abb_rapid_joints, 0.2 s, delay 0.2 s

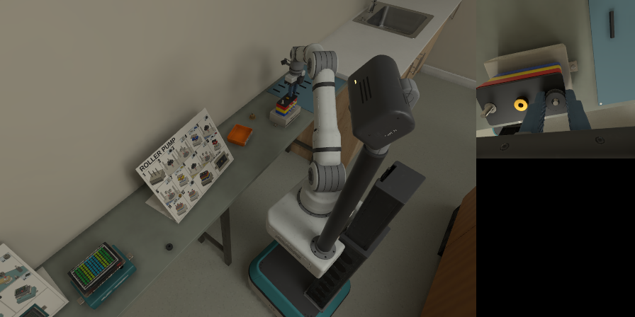R joints 40 44 75 0 61 139, 554 -419 1020, 0 0 -100, 2 -100 0, 25. Torso joints 556. Base. Camera -185 663 1947, 48 -44 -75, -68 -73 0
MoveAbsJ [40.2,44.0,74.6,-0.3,61.3,138.6], vmax, fine, tool0;
g_MoveTo 25.0;
Set_torso [556.0];
Set_base [0.0,0.0,0.0];

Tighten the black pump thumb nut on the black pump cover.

MoveAbsJ [40.2,43.9,74.9,-0.3,60.9,169.3], vmax, fine, tool0;
g_MoveTo 12.0;
Set_base [0.1,0.0,0.0];
